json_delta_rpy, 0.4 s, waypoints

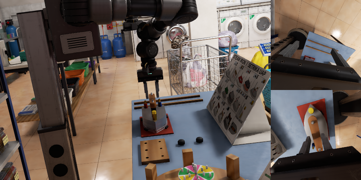R 333 -34 145, 0 0 -100, -98 18 0, 36. L 360 401 328, 0 0 -100, 100 -2 0, 110. Base. Camera 51 -1379 582, 15 95 -28, 97 -19 -12

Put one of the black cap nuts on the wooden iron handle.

{"right": {"position": {"x": 18.4, "y": -71.2, "z": 20.1}, "rotation": {"roll": 0.0, "pitch": -0.1, "yaw": 7.9}, "grip": 0.42}, "left": {"position": {"x": 0.0, "y": -0.3, "z": 0.1}, "rotation": {"roll": 0.1, "pitch": 0.0, "yaw": 0.0}}, "base": {"forward": 0.1, "left": 0.0, "turn_left": 0.0}}
